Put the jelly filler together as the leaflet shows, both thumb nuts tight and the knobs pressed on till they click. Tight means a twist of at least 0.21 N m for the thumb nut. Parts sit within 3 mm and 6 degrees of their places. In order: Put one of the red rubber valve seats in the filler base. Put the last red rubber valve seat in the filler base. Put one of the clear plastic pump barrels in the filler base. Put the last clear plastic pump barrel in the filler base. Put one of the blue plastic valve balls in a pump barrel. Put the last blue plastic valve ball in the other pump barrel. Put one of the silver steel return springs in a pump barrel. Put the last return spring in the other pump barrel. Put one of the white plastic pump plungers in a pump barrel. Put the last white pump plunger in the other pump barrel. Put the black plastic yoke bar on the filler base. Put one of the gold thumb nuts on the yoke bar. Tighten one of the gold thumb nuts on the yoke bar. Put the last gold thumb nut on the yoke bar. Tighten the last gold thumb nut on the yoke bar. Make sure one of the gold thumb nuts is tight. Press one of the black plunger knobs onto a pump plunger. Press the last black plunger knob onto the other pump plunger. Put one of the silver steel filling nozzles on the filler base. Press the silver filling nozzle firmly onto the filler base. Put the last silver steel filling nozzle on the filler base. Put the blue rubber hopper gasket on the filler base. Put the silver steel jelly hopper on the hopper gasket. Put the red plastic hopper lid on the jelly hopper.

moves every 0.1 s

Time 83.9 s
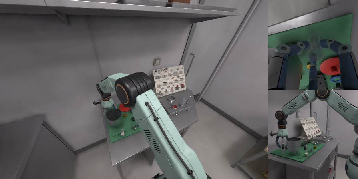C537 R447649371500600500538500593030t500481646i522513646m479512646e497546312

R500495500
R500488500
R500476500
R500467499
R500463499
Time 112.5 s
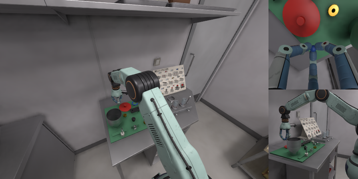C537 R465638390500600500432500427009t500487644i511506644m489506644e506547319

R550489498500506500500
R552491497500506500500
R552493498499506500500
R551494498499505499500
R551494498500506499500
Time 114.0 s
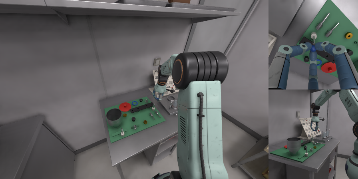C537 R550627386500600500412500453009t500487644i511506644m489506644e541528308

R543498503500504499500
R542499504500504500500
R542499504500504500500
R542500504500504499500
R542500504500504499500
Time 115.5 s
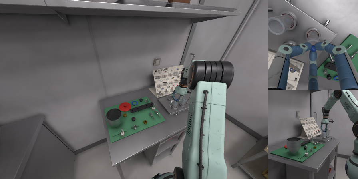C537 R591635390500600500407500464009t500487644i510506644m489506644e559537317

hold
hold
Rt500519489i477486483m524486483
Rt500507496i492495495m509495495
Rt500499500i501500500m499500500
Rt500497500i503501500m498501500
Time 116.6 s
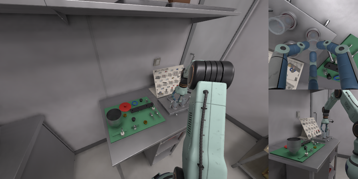C537 R591635390500600500407500464021t500481645i516509645m484509645e559537317

Rt500496501i504502501m497502501
Rt500497501i503502501m497502501
hold
hold
R500491500
R500482500
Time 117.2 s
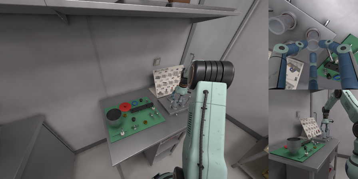C537 R591633390500600500407500464029t500477646i519511646m480511646e559536316

R500478499
R500481500
R500488500
hold
hold
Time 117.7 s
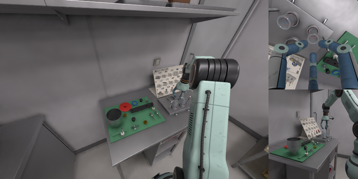C537 R591625390500600500407500464029t500477646i519511646m480511646e558534314

hold
R485501507500504500500t500496500i504502500m496503500
R470501513500508500500
R464502516500509500500t500496500m497502500
R463503516500509500500
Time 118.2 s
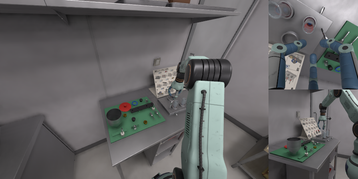C537 R581626394500600500404500473037t500474646i523513646m477513646e554535316

R464503515500509500500
R463504516500510500500
R462507516500510500500
R460510516501509501500
R460512515501509501500
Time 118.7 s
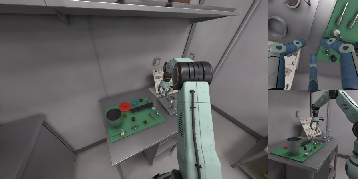C537 R560629403501600500400501491038t500473646i523513646m477513646e546539321

R461513515500510500500
R461513515500510500500
R460514516500510501500
R460513515501509501500
R463513514501509500500
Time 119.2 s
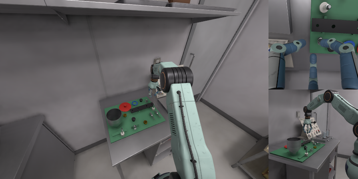C537 R538636411500600500400500509038t500473646i523513646m477513646e538548329

R476513510500506500500
R489514505
R496514502501501501500
R497514501501501501500
R498513501500501500500
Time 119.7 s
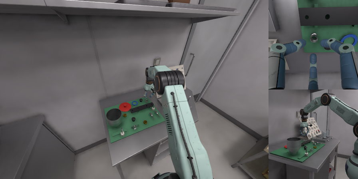C537 R531644415500600500401500516038t500473646i523513646m477513646e535553332

R499513501
R500512500
R500511500
R500507500
hold
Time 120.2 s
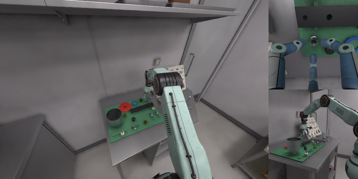C537 R531650415500600500401500516038t500473646i523513646m477513646e534556334

hold
hold
R500503500
R500506500
R500507500
R499507500
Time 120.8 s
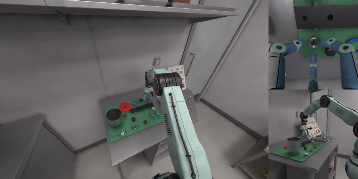C537 R531652415500600500401500516038t500473646i523513646m477513646e534556334

R499507500
R500506501
R500506500
R500507500
R500507500
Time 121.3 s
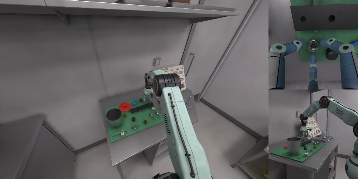C537 R531656415500600500401500516038t500473646i523513646m477513646e534558335

R500506500
hold
R500501500
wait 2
Rt500510500i492495500m508495500
Rt500507498i492496497m508495497
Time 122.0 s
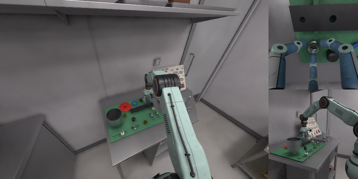C537 R531657415500600500401500516030t500477647i520511646m480512646e534559336

Rt500503500i498499500m503498500
Rt500504501i497499501m503498501
Rt500502501i499500502
Rt500504500i498499501
Rt500507497i492495496m509495496
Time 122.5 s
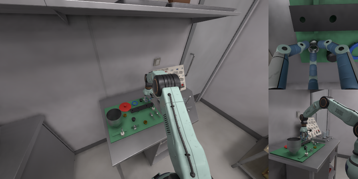C537 R531657415500600500401500516022t500482647i517510647m484509647e534559336

Rt500516492i481489488m520489487
Rt500516492i480488488m520488487
Rt500513494i483490491m516491491
Rt500511495i485491492m514493492
Rm514493493
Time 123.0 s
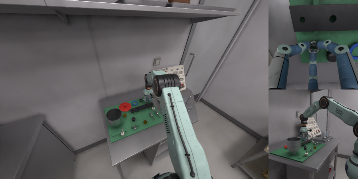C537 R531657415500600500401500516018t500484646i516509646m486508646e534559336

Ri486492493m513494493
R500498500t500510495
R500495500
R500489500
R500482500m512494494
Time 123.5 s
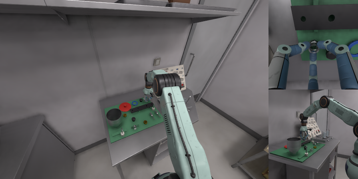C537 R531654415500600500401500516018t500484646i516509646m486508646e534558335

R500477500
R500477500
R500483500
hold
hold
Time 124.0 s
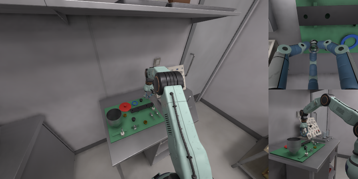C537 R531645415500600500401500516018t500484646i516509646m486508646e534554333

hold
hold
R507489499500501500500
R515479499500503500500
R519476498500504500500
R522478497500504500500
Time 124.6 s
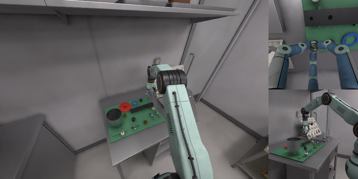C537 R536638414500600500402500520018t500484646i516509646m486508646e537551331

R529481496500505500500
R538484494500507500500
R543488493500509500500
R545489493500509500500
R545490493500509500500
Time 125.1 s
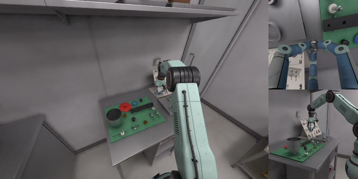C537 R556630411500600500406500533018t500484646i516509646m486508646e546546327

R544490493499509500500
R544490493499508499500
R545490492500508499500
R545491491500509500500t500509496m512495494
R545491491500509500500
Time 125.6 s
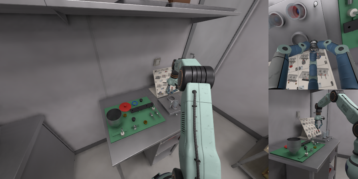C537 R581624406500600500412500548018t500484646i516509646m486508646e556544325

R541495491500508499500
R538498490500507499500
R536499489500507500500
R536500489500507500500
R536501489500507499500
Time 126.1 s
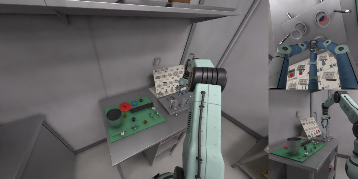C537 R602623401500600500420500560018t500484646i516509646m486508646e566545323

R533503490500506499500
R524508492500505500500
R514512495499503500500
R506512497
R501510499
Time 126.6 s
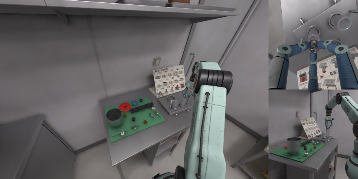C537 R613627397500600499425500566018t500484646i516509646m486508646e571547323

R500509500
R500509500
hold
hold
R499500500
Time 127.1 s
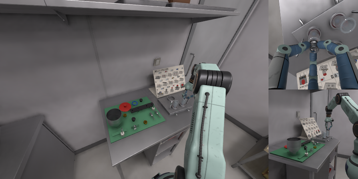C537 R613631397500600499425501566018t500484646i516509646m486508646e571548323

Rm512496495
hold
R500501501
R500502501i487493492
R499503501i487493493
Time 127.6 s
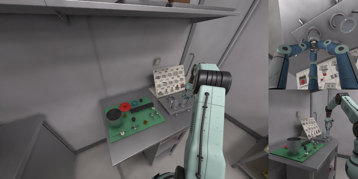C537 R613631397500600499425501566018t500484646i516509646m486509646e571548324

R499503500t501508496m511495494
R500504500t501508496i486492493
R500504500
R500504500
R500503500t501510496i485492492m513495494
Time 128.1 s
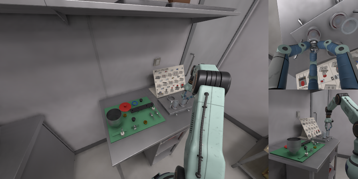C537 R612633397500600499425501566018t500484646i516509646m486509646e571549324

R500503500i484491491
R500504500
Rt501509496i485492492
hold
Rt501508496i487493493m511495495
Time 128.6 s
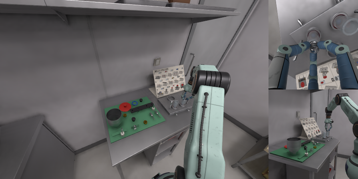C537 R612635397500600499425501566018t500484646i516510646m486509646e572549324

Rt501508496m511496495
Rt501506497i490495495m508497496
Rt500502499i497498499m503499499
Rt500499500i501500500m499500500
Rt500497500i503501500m497501500
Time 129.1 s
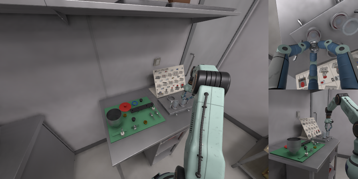C537 R612635397500600499425501566021t500483646i517511646m485509646e572549324

Rt500495500i504502500m496503500
Rt500490500i507504500m492505500
Ri505503500m494504500
Rt500495500
Ri501500500
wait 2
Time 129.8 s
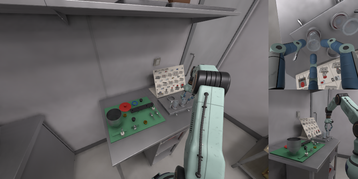C537 R612635397500600499425501566038t500473646i523514646m477514646e572549324

R500491500
R500482500
R500479499
R500481499
R500488500
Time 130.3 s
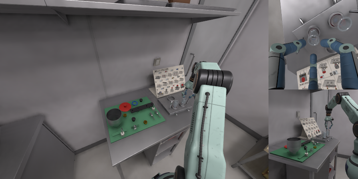C537 R612627397500600499425501566038t500473646i523514646m477514646e571547323

R500496500
hold
hold
R483500492501496500500
R465500483501491500500
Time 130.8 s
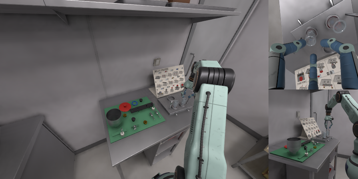C537 R607626395500600500422500562038t500473646i523514646m477514646e569544321

R457499479500488500500
R457500480499488500500
R459501481499489500500
R459501481500489500500
R457501480500488501500
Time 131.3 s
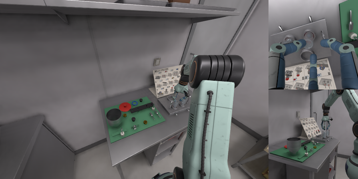C537 R584626384501600501410501544038t500473646i523514646m477514646e555531310

R458500480499488501500
R459501480499489500500
R459502480500489500500
R459503479500489501500
R460504479499489501500
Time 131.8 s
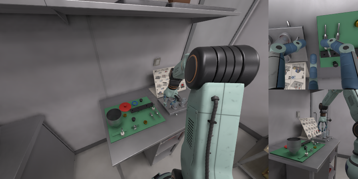C537 R562627373501600500403501523038t500473646i523514646m477514646e545523300

R461506481499488501500
R460507481500488501500
R459507480500489500500
R459508480499489500500
R460508481499488501500
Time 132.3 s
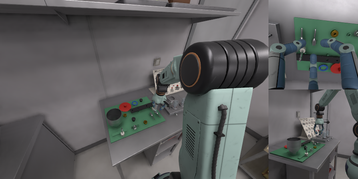C537 R539631362501600500400501501038t500473646i523514646m477514646e537519292

R460507481500489501500
R460507481500489501500
R460507481500489501500
R460508480500489501500
R460508480500488500500
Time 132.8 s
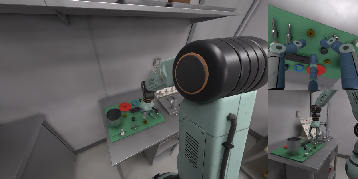C537 R517635352501600501402501480038t500473646i523514646m477514646e532517286

R460509480499488500500
R462510481499489501500
R473511486500493501500
R483511491500496501500
R488513494
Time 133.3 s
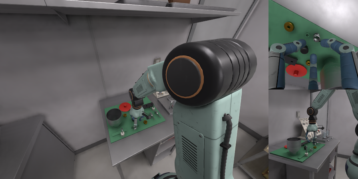C537 R502641344501600500406501466038t500473646i523514646m477514646e527518286

R489514495500498501500
R493513497
R498513499
R501513500
R501512500
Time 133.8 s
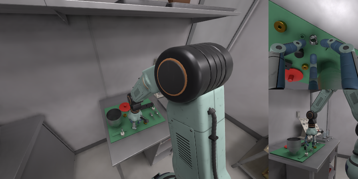C537 R499649343500600500406500465038t500473646i523514646m477514646e524520291

R500507500
R500502500500500500500
R500500500
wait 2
R500503500
R500505500
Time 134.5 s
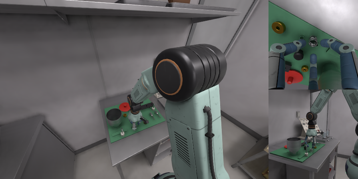C537 R499651343500600500406500465038t500473646i523514646m477514646e523521292

R500506501
R500507501
R500507500
R500507500
R500507500
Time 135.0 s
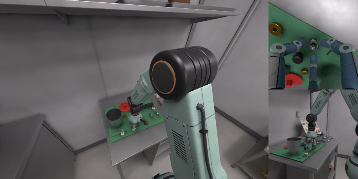C537 R499654343500600500406500465038t500473646i523514646m477514646e522523295

R500506500
R500506500
R500506500
R500504500
hold
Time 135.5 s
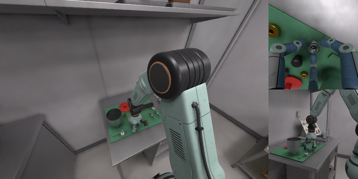C537 R499657343500600500406500465038t500473646i523514646m477514646e521524297

hold
Rt500505500i496498500m504497500
Rt500503500i497499499m502498499
Rt500511496i485492494m515491494
Rt500504501i497498501m503498501
Ri499499502m501499502
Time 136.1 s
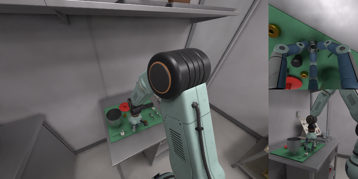C537 R499657343500600500406500465022t500480646i516510645m484509645e521524297

Rt500501500i498499500m502499500
Rt500516492i480488488m520488488
Rt500526485i468481476m532482476
Ri471483478m530483478
Ri473484480m528484480
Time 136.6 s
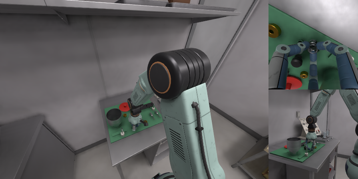C537 R499657343500600500406500465016t500482645i513508644m487508644e521524297

Rt500523487i474484481m526484481
Rt500522488i475484482m525484482
Ri476484483m525485482
R500499500t500521489i477485484m524485483
R500496500m524485484
R500493500
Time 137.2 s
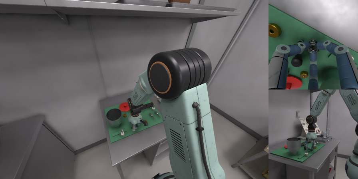C537 R499656343500600500406500465017t500482645i514508644m487508645e521524296

R500486500
R500480500t500520489i478485485m522486484
R500478500t500519490i479486486m522486485
R500479500m521486485
R500487500
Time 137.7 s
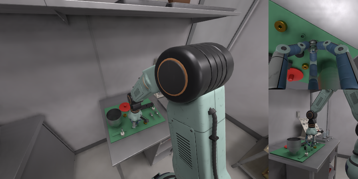C537 R499646343500600500406500465017t500482645i514508645m487508645e525520290

hold
hold
Ri480486487m520486486
R501498501
R508489504
